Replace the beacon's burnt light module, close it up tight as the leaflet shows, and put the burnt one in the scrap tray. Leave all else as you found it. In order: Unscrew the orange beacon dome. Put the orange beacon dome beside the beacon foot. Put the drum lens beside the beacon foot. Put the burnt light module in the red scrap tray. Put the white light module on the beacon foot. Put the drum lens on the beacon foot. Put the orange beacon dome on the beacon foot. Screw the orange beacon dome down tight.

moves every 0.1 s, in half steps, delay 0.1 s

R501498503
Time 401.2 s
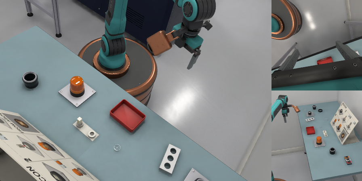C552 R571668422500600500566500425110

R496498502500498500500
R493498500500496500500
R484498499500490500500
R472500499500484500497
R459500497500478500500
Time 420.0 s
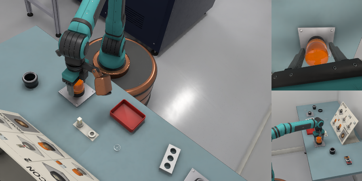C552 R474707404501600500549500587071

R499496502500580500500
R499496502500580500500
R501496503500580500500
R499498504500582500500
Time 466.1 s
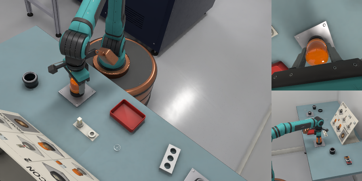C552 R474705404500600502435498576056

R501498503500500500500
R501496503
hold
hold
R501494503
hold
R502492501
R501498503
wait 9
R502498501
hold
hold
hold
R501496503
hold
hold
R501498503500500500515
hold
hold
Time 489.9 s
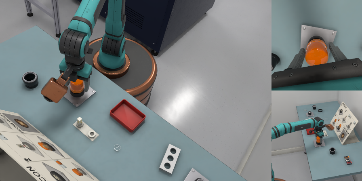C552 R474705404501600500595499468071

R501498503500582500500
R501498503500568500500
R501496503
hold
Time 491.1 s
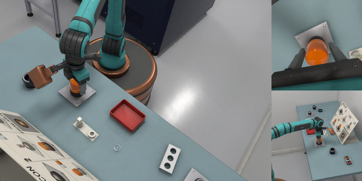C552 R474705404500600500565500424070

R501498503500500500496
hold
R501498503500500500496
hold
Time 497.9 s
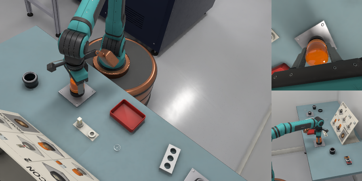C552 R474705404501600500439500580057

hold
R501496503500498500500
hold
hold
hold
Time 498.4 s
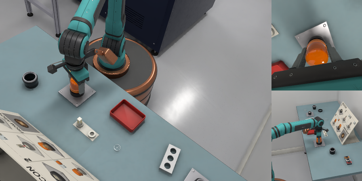C552 R474705404501600500435500576057

hold
hold
R501496503
hold
R501494503
R502494501
R501492503
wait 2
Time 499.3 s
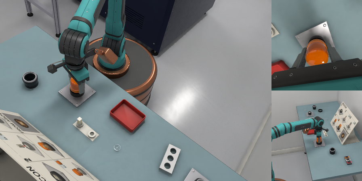C552 R474705404501600501435500576057

R501494503
hold
R501494503
hold
hold
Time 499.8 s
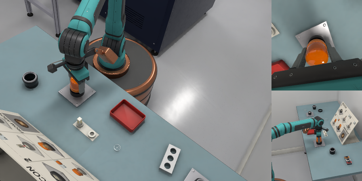C552 R474704404501600501435500576057

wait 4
R499494502500500500504
R499490502
R501482503
R501476503
R501466503
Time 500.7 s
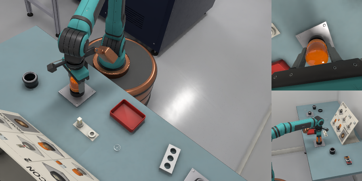C552 R474703404501600501435500576056

R501460503
R501454503
R501450503
R499444502500504500500
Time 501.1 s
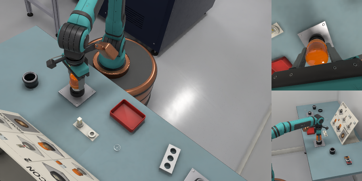C552 R474698404501600501435500576056

R499444502500510500500
R493446507500522500500
R484454513500534500500
R475464524499542502500
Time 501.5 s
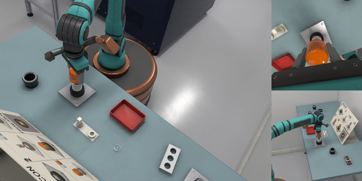C552 R473689404501600501439500579056

R466476530499546502500
R463486535499546502500
R461492537500546500500
R460496539500546500500
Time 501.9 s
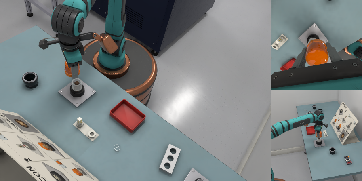C552 R469685408500600500460500592056

R460496539500546500500
R460498539499546502500
R460500536499546502500
R460504536499546502500
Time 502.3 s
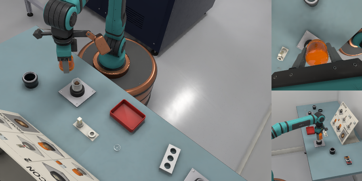C552 R462685413501600500485500599056

R460508536500546500500
R461516537500546500500
R465524535500546500500
R474532528499546502500
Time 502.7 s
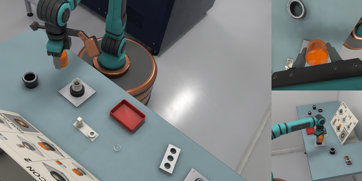C552 R456686419500600500512500599056

R481538521499546502500
R488544514499546502500
R492548509500546500500
R498550506500546500500
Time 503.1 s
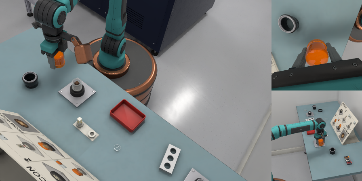C552 R452692423500600500537500593056

R499552504500544500500
R502552504499532502500
R502552501499520502500
R502546501
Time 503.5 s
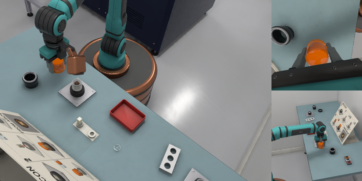C552 R452701423500600500559500581056

R499540502
R499534502
R499528502
R499520502
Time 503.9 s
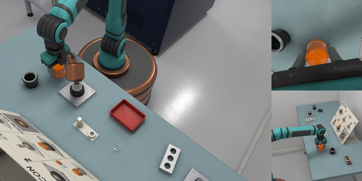C552 R452709423499600500562500579056

R499512502
hold
hold
hold
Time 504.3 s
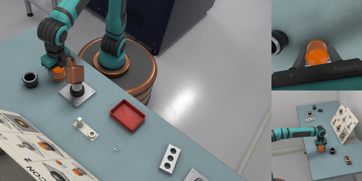C552 R451712423499600500562501579056

hold
R501500503
R501502503498500499500
R501504503
R502504501
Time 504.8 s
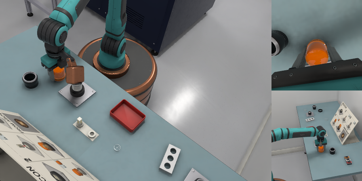C552 R451712423500600500562501579056

R502504501
hold
R499500502
R501500503
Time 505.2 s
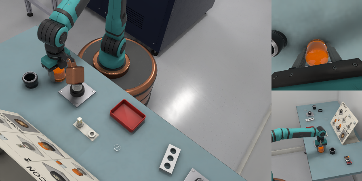C552 R452713423500600499562501579056

hold
R501500503
R501500503
R499500502
R499500502
hold
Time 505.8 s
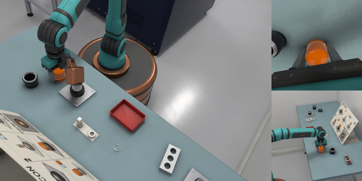C552 R452714423500600499562501579056

R501498503
hold
hold
hold
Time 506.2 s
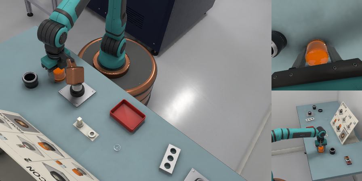C552 R451714423500600499562501579056

R500498500
hold
R500498500500500500514
hold
hold
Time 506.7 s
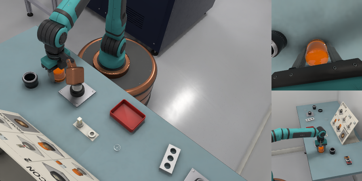C552 R451714423500600499562500579067

hold
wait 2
R501488503
R499478504
R498462503
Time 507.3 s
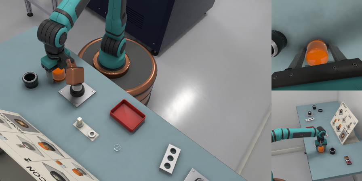C552 R451713423500600499562501579070

R499448502
R501430503
R503414502
R508404498
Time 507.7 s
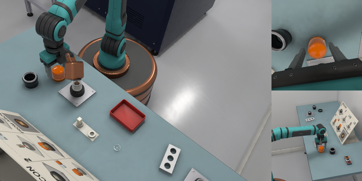C552 R451705423500600499562501579070

R515404491500500500496
R534420477
R552442460502500501494
R570466448502500501496
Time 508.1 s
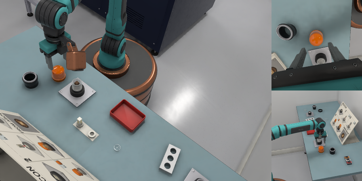C552 R455691420500600499562501579063

R578482439500500500496
R579494437
R573500440
R558514452
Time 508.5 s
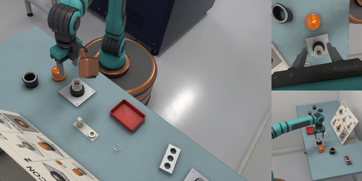C552 R467688410499600500562501579059

R541526467
R525530483
R513526494501500498503
R506516499
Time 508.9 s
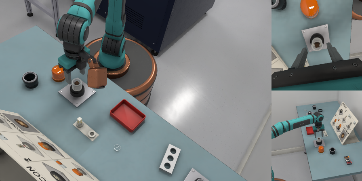C552 R473692405499600500562501579060

R502508501500500500496
hold
hold
hold
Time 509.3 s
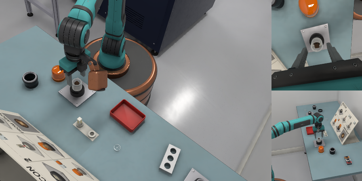C552 R474694404499600500562500579058

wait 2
R502504501
R502512501500500500497
R502522501
R503530502500500500497
R503534502498500499497
